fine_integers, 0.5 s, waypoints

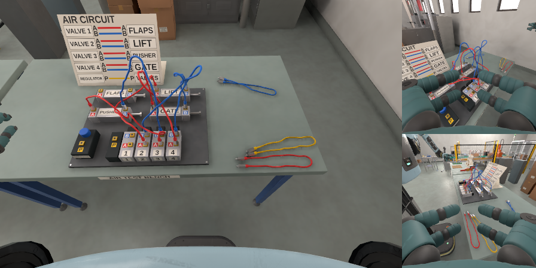R 367 -461 1184, 23 94 -26, 97 -23 0, 25, tips 19 -21 109, 19 21 109, -19 21 109, -19 -21 109. L 372 398 1166, 67 -71 -21, -73 -68 0, 26, tips 19 21 109, 19 -21 109, -19 -21 109, -19 21 109. Base. Head 0 57. Camera 118 -2 1478, 54 0 -84, 0 -100 0
36675,-46116,118362,-15948,-12542,-12215,2546,1856,-2069,10914,1857,2097,10907,-1857,2120,10910,-1857,-2099,10945,37155,39847,116602,19427,-8383,15680,2639,1858,2111,10919,1857,-2148,10923,-1857,-2119,10875,-1857,2124,10896,0,0,0,0,9966

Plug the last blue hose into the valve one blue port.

36848,-46053,118328,-15943,-12540,-12218,2590,1856,-2066,10920,1857,2168,10874,-1857,2197,10942,-1857,-2205,10932,37326,39911,116515,19436,-8363,15654,2665,1858,2168,10916,1857,-2241,10887,-1857,-2103,10866,-1857,2157,10898,7670,3761,0,-22,9956
